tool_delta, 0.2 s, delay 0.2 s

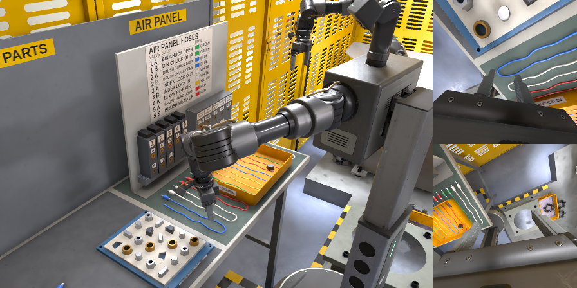R 427 569 1791, 0 100 0, 70 0 71, 110. L -8 847 987, 15 99 1, -23 3 97, 41. Base. Camera 936, 1 50 87, 100 -2 0

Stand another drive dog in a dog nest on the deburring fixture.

R500500500 L426570507511500535500 B500500500
